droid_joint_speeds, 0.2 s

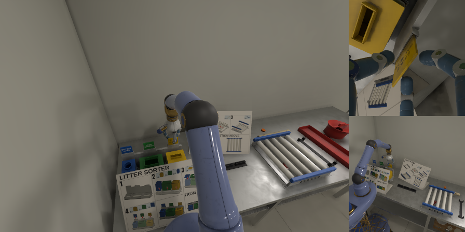R joints 0 39 2 81 -2 60 2, 599 5 208, 0 -1 -100, 100 1 0, 36, tips 0 -26 147, 23 13 146, -22 13 146. Torso joints 590. Base. Camera 25 131 828, 77 -18 -61, -23 -97 0

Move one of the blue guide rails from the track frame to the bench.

[0.00, -0.08, 0.00, -0.08, 0.01, 0.16, -0.01, 0.74, 0.000, 0.000, 0.000, 0.000, 0.000, 0.000, 0.000, 0.000, 0.000, 0.000, 0.000, 0.000, 0.00]
